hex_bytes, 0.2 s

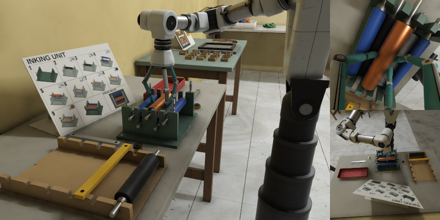R -15 366 985, -3 100 1, 94 3 -33, 39, tips 0 -28 199, 14 21 195, -11 21 195. Camera 457, 0 37 93, 100 0 0

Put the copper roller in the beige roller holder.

8037FF7E4800800800DDE8008117F4800800800800800800
